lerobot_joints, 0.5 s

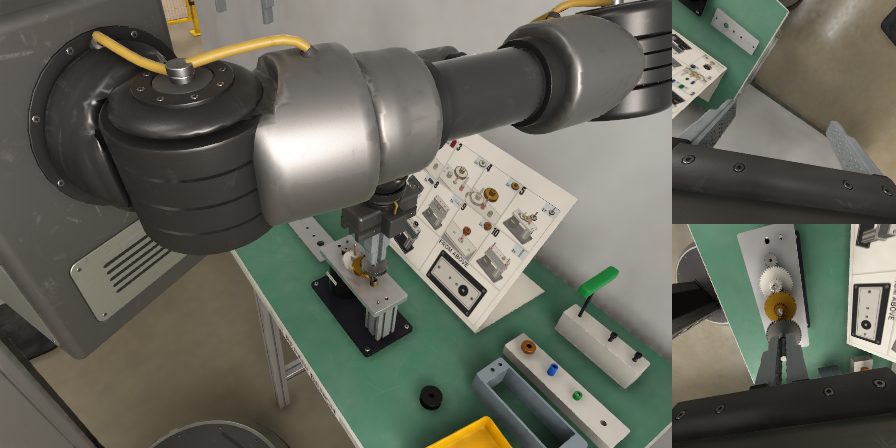R joints 91 36 -116 130 -69 -15 -66, 376 -240 1007, 0 0 -100, 92 -38 0, 7. L joints 117 18 -110 81 -84 27 150, 582 189 1257, 0 0 -100, 0 100 0, 110. Torso joints 896. Base. Camera -92 -473 1554, 61 41 -68, 55 -83 0
{"right_j1.pos": 91.4, "right_j2.pos": 35.7, "right_j3.pos": -116.0, "right_j4.pos": 130.4, "right_j5.pos": -69.4, "right_j6.pos": -15.1, "right_j7.pos": -65.8, "right_grip.pos": 7, "left_j1.pos": 117.4, "left_j2.pos": 18.2, "left_j3.pos": -109.8, "left_j4.pos": 81.1, "left_j5.pos": -83.8, "left_j6.pos": 27.3, "left_j7.pos": 149.9, "left_grip.pos": 100, "t1.pos": 895.9, "forward.pos": 0.0, "left.pos": 0.0, "turn_left.pos": 0.0}

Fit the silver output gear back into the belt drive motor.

{"right_j1.pos": 91.0, "right_j2.pos": 35.7, "right_j3.pos": -116.2, "right_j4.pos": 130.2, "right_j5.pos": -69.4, "right_j6.pos": -15.7, "right_j7.pos": -66.1, "right_grip.pos": 0, "left_j1.pos": 117.4, "left_j2.pos": 18.1, "left_j3.pos": -109.8, "left_j4.pos": 81.1, "left_j5.pos": -83.8, "left_j6.pos": 27.3, "left_j7.pos": 149.9, "left_grip.pos": 100, "t1.pos": 896.0, "forward.pos": 0.1, "left.pos": 0.0, "turn_left.pos": 0.0}
